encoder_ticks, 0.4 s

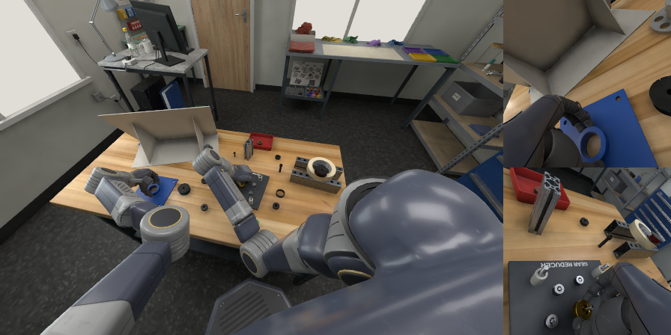R joints -33 32 26 79 -53 -109 86, 486 -210 838, 0 0 -100, -4 -100 0, 12, tips 16 28 124, 16 67 125, 6 45 63, -10 43 56, -22 42 51. L joints -31 64 83 55 -32 -61 -63, 662 124 822, 0 0 -100, -88 47 0, 45, tips 15 -15 124, 24 -74 125, 6 -75 125, -10 -43 56, -22 -42 51. Torso joints 580. Base. Head -30 50. Camera 102 -38 1437, 56 -32 -76, -50 -87 0
1668,2409,2339,2950,1446,803,3030,12,16,28,124,16,67,125,6,45,63,-10,43,56,-22,42,51,1692,2780,2987,2674,1689,1359,1330,45,15,-15,124,24,-74,125,6,-75,125,-10,-43,56,-22,-42,51,580,0,0,2048,1710,2613

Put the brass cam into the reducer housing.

1666,2403,2342,2941,1451,813,3041,0,17,43,121,17,53,121,6,45,63,-11,42,56,-22,42,51,1692,2780,2987,2674,1688,1358,1330,30,17,-42,118,22,-60,122,6,-63,122,-10,-44,55,-21,-41,52,580,0,0,2048,1710,2613
